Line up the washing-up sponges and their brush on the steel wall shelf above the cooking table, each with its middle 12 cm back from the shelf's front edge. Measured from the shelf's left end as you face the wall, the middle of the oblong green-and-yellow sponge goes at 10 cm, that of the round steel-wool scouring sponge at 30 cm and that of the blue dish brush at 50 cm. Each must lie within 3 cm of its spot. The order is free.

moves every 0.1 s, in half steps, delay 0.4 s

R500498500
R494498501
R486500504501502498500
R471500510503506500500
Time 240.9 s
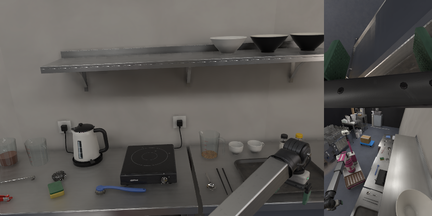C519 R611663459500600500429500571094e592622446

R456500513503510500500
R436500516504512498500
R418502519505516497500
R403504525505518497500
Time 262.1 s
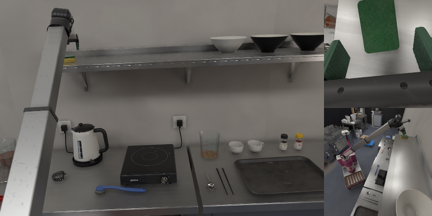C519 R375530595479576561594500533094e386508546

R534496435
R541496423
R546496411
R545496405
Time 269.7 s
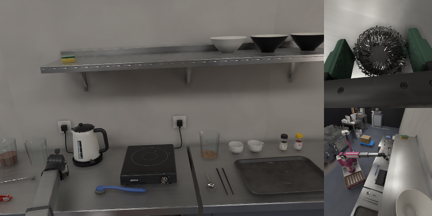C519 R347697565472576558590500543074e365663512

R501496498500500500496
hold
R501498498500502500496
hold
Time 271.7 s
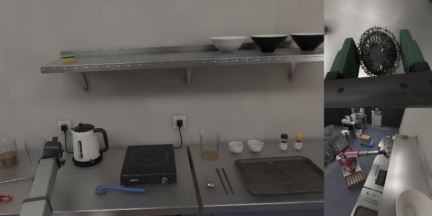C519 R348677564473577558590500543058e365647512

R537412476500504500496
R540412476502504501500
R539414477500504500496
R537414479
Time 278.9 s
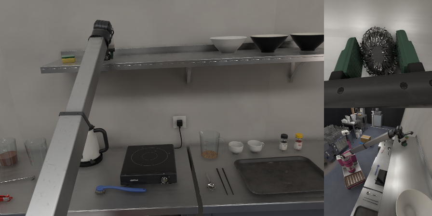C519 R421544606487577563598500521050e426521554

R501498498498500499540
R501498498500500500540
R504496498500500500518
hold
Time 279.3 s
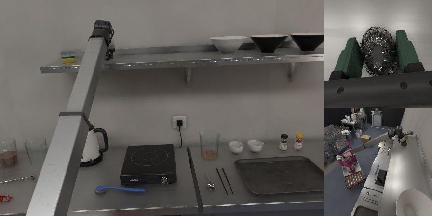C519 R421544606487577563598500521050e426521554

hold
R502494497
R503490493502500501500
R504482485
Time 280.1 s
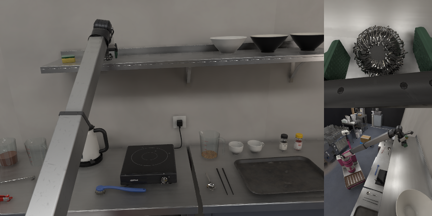C519 R422543605487577563598500521094e426520554

R507458452506500499500
R506468448505496494500
R502476446504486483500
R501482442504478473500
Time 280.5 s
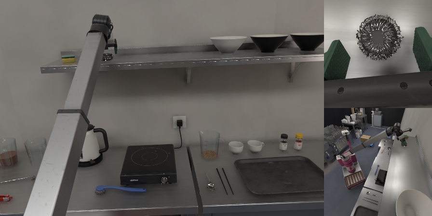C519 R423536599488575565598499520094e426516548

R500488439505474468500
R500494439504474470500
R496496441504474470500
R495496442502474468500
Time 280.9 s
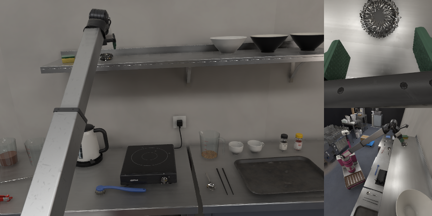C519 R423531589490574567596490526094e426511538

R496496441502474468500
R499498440501476470500
R497498439501476470500
R497498439501474470500
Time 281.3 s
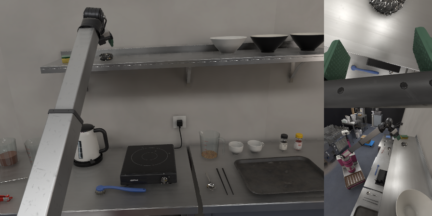C519 R422530577494574567585469542094e424510527

R499496438501474470500
R497498439500476472500
R495498445501478473500
R498498455500480477500
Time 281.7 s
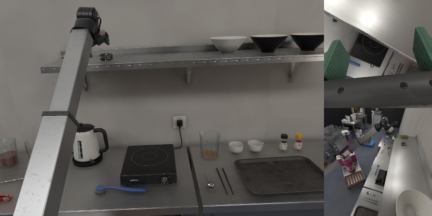C519 R421530565498574567568452555094e421510515

R499496466500486484500
R502496478499492492500
hold
hold
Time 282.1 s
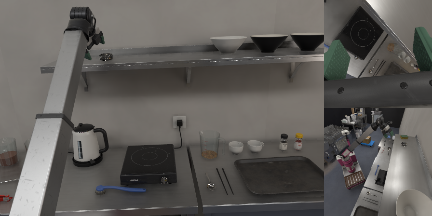C519 R420530554501574568547440564094e418511504

hold
R504504495501498496500
R506512492499494492500
R508522486497488485500
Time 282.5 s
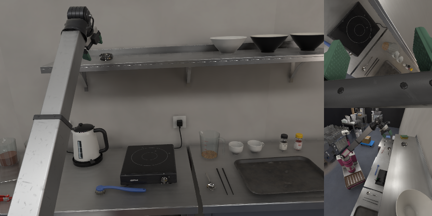C519 R419530551502574567540438567094e417511500

R511530483496484479500
R509538479496480473500
R509542479494478472500
R509544479492478471500
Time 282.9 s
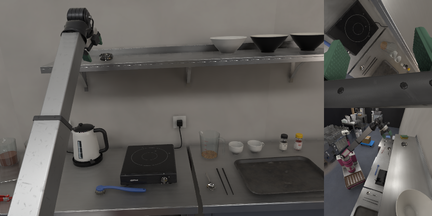C519 R420532550503574567534436569094e417513499

R511544480492478471500
R511544480492476471500
R511546480491476473500
R511546480491476473500
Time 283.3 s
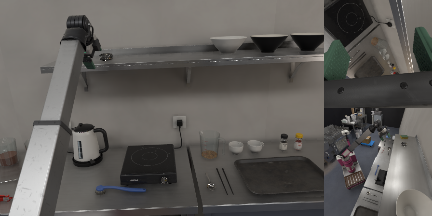C519 R421540546507576565514435574094e416519496

R509546482490476471500
R508546483490476471500
R507548485488476473500
R508548486488476473500
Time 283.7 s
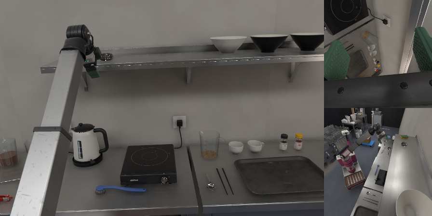C519 R422549543512577562489439578094e415527494

R510546488487476474500
R509548489487474474500
R507548491487474474500
R506548492486474473500
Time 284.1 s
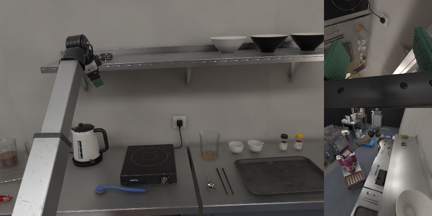C519 R423559540517579559464449578094e414536492

R506548492484474475500
R505548494484474475500
R505548494485474478500
R505546494483474476500
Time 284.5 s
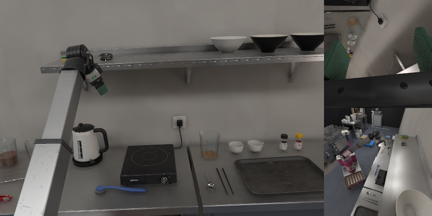C519 R424569538522580555442465574094e413545491

R506548492483474476496
R505548494483474476500
R505548494483472476500
R505546494482472478496
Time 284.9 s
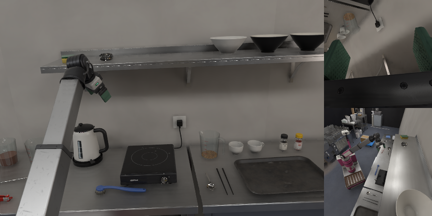C519 R425581537527582550423487563094e411556492

R507548495482474478500
R507550495481474479496
R507550495481472479500
R505548494481472479496
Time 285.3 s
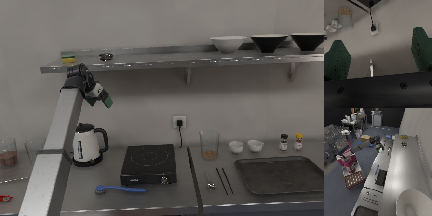C519 R426590536531583546413505549086e410562493

R505548494481472479500
R506548492479472481496
R507546491478472480500
R506548492478474480496
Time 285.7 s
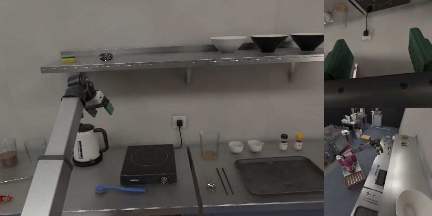C519 R426601535536584540407526527078e408574494

R503548493478474483500
R505548494478472483496
R505546494477472481500
R505548494477472481496
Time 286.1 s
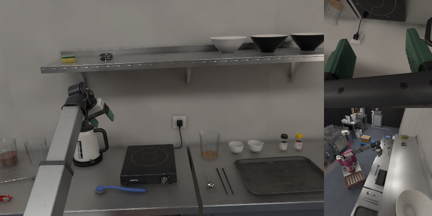C519 R427610534540585536409540507070e407581495

R503546493475472483500
R505548491474472484496
R505550491474472484500
R505548491476472486496
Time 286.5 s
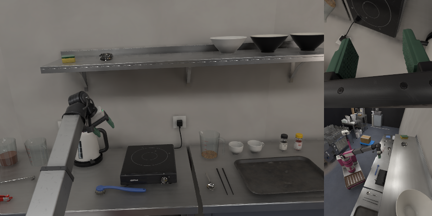C519 R427621533544584530415550483062e406590496

R503548493476472486500
R503546493473472486496
R505546494473472486500
R505546494473472486496
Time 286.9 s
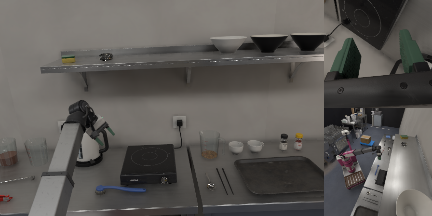C519 R428632531549584524429554455054e404602497

R508546493472474488500
R506546492472474488500
R507548495473472489500
R505550494472472490500
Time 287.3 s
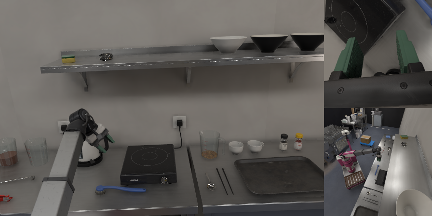C519 R428641530552583519443550435046e403609498

R505548494470474489500
R505548494470474489500
R505546494470472489500
R507546495469472491500
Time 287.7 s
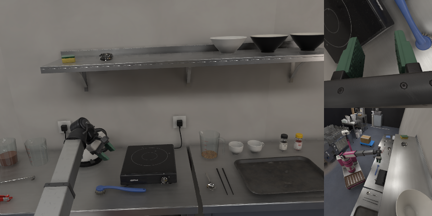C519 R429651529556582513462540417046e402619499

R505546497469474491500
R505540497471476492500
R505536494474478494500
R504528495480484497500
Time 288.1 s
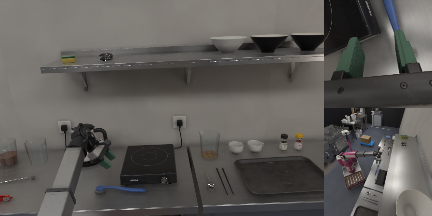C519 R430661528561579507481523405046e401629501

R502518497487490497500
hold
R501500498
hold
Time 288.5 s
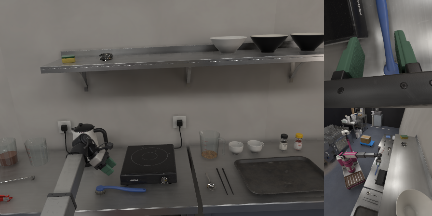C519 R431670527564577501499503400046e400640503

hold
R501502498
R502506497
R502512497
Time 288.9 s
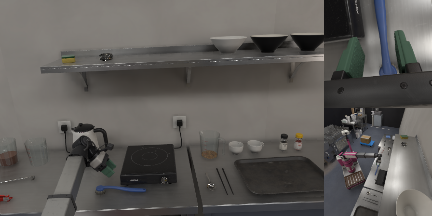C519 R430672527565576500501500400046e399641503

R504516495
R504524495
R504530495
R502536494
